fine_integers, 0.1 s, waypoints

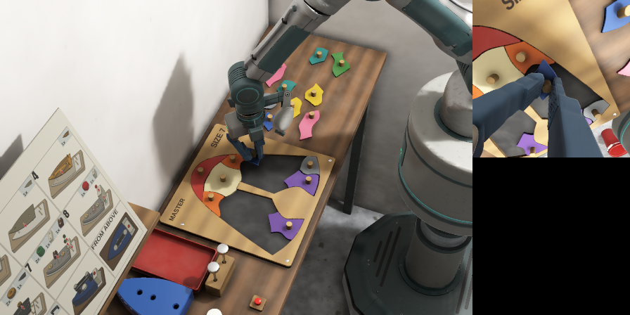R 496 242 56, -5 -5 -100, -77 -64 8, 13. Camera 76 1197 1336, 28 -56 -78, -92 -39 -5
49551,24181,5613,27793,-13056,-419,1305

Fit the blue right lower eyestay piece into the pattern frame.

48395,28053,5271,28354,-11801,-384,820
